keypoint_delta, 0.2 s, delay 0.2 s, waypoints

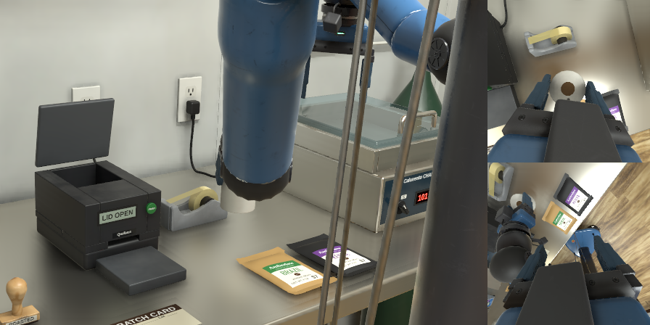R 175 272 1275, 0 100 0, 100 0 -10, 94. L 23 472 1378, -13 87 48, 97 0 25, 68. Camera 620, 2 31 95, 100 -7 0

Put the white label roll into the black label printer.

R500500500 L447434500482500501503500495
